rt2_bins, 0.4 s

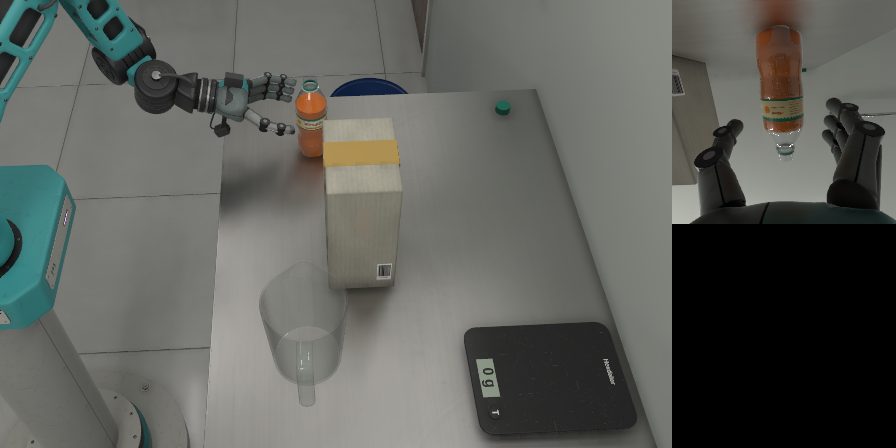R 555 209 99, 97 0 -26, 0 100 0, 86, tips 0 -52 122, 19 49 123, 0 49 123, -19 49 123. Camera 600 -778 976, 3 63 -77, 100 -5 -1

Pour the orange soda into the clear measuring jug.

0 157 127 120 128 128 128 59 128 125 129 128 129 128 128 129 128 128 129 128
